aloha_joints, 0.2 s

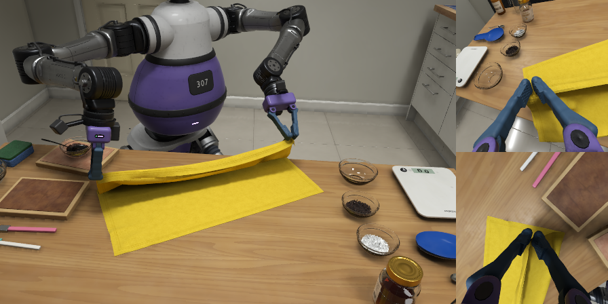R joints 95 69 -89 80 75 -94 -61, 518 -574 864, 8 -26 -96, -94 31 -16, 2. L joints 100 2 -111 72 -130 45 77, 681 -81 866, 77 -29 -57, -35 -94 0, 2. Torso joints 82. Camera 1231 -802 1356, -64 56 -53, 65 76 2
[1.743, 0.040, -1.934, 1.264, -2.271, 0.781, 1.340, 0.02, 1.660, 1.210, -1.551, 1.403, 1.314, -1.645, -1.060, 0.02, 0.082]

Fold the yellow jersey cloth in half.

[1.733, 0.027, -1.942, 1.234, -2.274, 0.764, 1.338, 0.05, 1.649, 1.198, -1.553, 1.382, 1.309, -1.626, -1.066, 0.06, 0.082]
